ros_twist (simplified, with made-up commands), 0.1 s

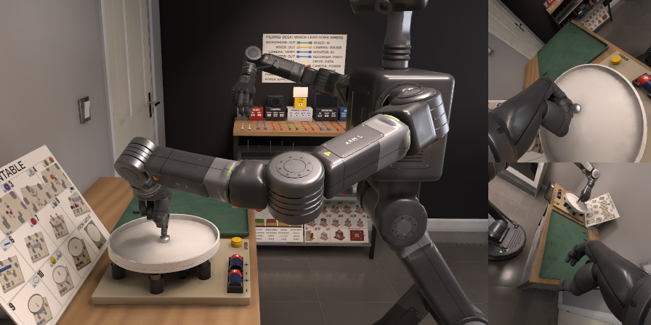R 356 -507 264, 0 0 -100, 32 95 0, 36, tips 15 21 124, 24 72 125, 6 72 125, -10 40 66, -21 39 60. L 544 190 107, -1 0 -100, -1 100 0, 0, tips 21 -44 80, 17 -48 124, 6 -43 74, -10 -40 67, -22 -39 59. Base. Camera 356 1051 524, 1 -96 -28, -100 -1 1

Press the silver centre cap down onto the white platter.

right_twist: {linear: {x: 0.003, y: -0.001, z: -0.001}, angular: {x: 0.00, y: 0.00, z: 0.00}}
right_gripper: {position: 0.036}
right_thumb: {thumb_x: 0.000, thumb_y: 0.000, thumb_z: 0.000}
right_index: {index_x: 0.000, index_y: 0.000, index_z: 0.000}
right_middle: {middle_x: 0.000, middle_y: 0.000, middle_z: 0.000}
right_ring: {ring_x: 0.000, ring_y: 0.000, ring_z: 0.000}
right_little: {little_x: 0.000, little_y: 0.000, little_z: 0.000}
left_twist: {linear: {x: 0.001, y: -0.004, z: 0.026}, angular: {x: 0.00, y: 0.00, z: 0.00}}
left_gripper: {position: 0.000}
left_thumb: {thumb_x: 0.000, thumb_y: 0.000, thumb_z: 0.000}
left_index: {index_x: 0.000, index_y: 0.000, index_z: 0.000}
left_middle: {middle_x: 0.000, middle_y: 0.000, middle_z: 0.000}
left_ring: {ring_x: 0.000, ring_y: 0.000, ring_z: 0.000}
left_little: {little_x: 0.000, little_y: 0.000, little_z: 0.000}
cmd_vel: {linear: {x: 0.000, y: 0.000}, angular: {z: 0.00}}
